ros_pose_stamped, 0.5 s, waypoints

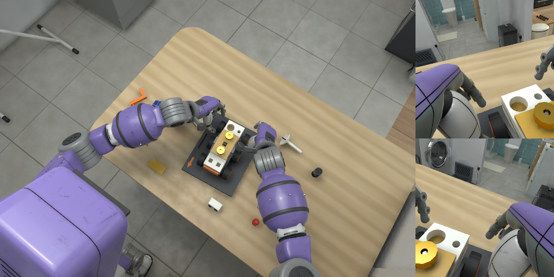R 647 -59 74, -3 36 -93, 100 10 0, 51, tips 15 3 125, 15 94 125, 6 44 74, -10 40 66. L 635 61 74, 4 -38 -92, -100 -10 0, 34, tips 15 -13 125, 15 -80 125, 6 -44 74, -10 -40 66. Base. Camera 271 -150 1058, 28 19 -94, 58 -82 0
right_pose: {position: {x: 0.6474, y: -0.0592, z: 0.0739}, orientation: {x: -0.661, y: -0.728, z: -0.125, w: 0.136}}
right_gripper: {position: 0.0506}
right_thumb: {thumb_x: 0.0149, thumb_y: 0.0032, thumb_z: 0.1248}
right_index: {index_x: 0.0152, index_y: 0.0941, index_z: 0.1254}
right_middle: {middle_x: 0.0060, middle_y: 0.0436, middle_z: 0.0740}
right_ring: {ring_x: -0.0098, ring_y: 0.0404, ring_z: 0.0658}
left_pose: {position: {x: 0.6351, y: 0.0605, z: 0.0738}, orientation: {x: 0.726, y: -0.659, z: 0.146, w: 0.131}}
left_gripper: {position: 0.0339}
left_thumb: {thumb_x: 0.0150, thumb_y: -0.0129, thumb_z: 0.1247}
left_index: {index_x: 0.0151, index_y: -0.0799, index_z: 0.1255}
left_middle: {middle_x: 0.0064, middle_y: -0.0436, middle_z: 0.0743}
left_ring: {ring_x: -0.0099, ring_y: -0.0401, ring_z: 0.0662}
base: {forward: 0.0000, left: 0.0000, turn_left: 0.000}

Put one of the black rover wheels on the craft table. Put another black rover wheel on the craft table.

right_pose: {position: {x: 0.6463, y: -0.0517, z: 0.0531}, orientation: {x: -0.663, y: -0.729, z: -0.115, w: 0.127}}
right_gripper: {position: 0.0342}
right_thumb: {thumb_x: 0.0146, thumb_y: 0.0127, thumb_z: 0.1246}
right_index: {index_x: 0.0151, index_y: 0.0791, index_z: 0.1254}
right_middle: {middle_x: 0.0059, middle_y: 0.0436, middle_z: 0.0739}
right_ring: {ring_x: -0.0098, ring_y: 0.0404, ring_z: 0.0659}
left_pose: {position: {x: 0.6357, y: 0.0519, z: 0.0535}, orientation: {x: 0.727, y: -0.654, z: 0.154, w: 0.141}}
left_gripper: {position: 0.0340}
left_thumb: {thumb_x: 0.0149, thumb_y: -0.0131, thumb_z: 0.1248}
left_index: {index_x: 0.0152, index_y: -0.0803, index_z: 0.1254}
left_middle: {middle_x: 0.0064, middle_y: -0.0438, middle_z: 0.0747}
left_ring: {ring_x: -0.0099, ring_y: -0.0401, ring_z: 0.0668}
base: {forward: 0.0000, left: 0.0001, turn_left: 0.000}
